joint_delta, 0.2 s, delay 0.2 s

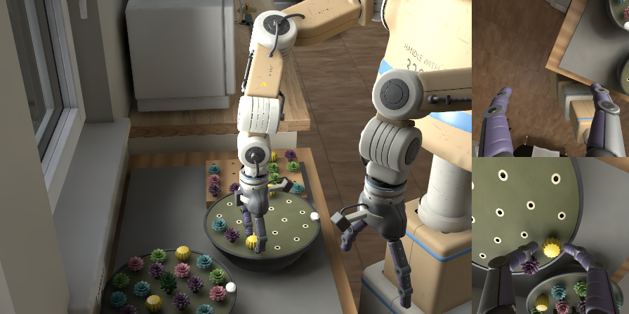R joints 85 1 -117 62 -63 7 73, 440 -126 114, 1 0 -100, 17 99 0, 41, tips 0 -29 146, 0 29 146. L joints 117 24 -120 96 -69 22 -111, 419 234 299, 0 0 -100, 0 -100 0, 126, tips 0 75 146, 0 -74 147. Torso joints 631. Base. Camera 956 805 982, -39 -76 -53, -88 47 -2

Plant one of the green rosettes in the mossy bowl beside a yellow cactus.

R514507510517488502506502t500499500i500501500 B500500500
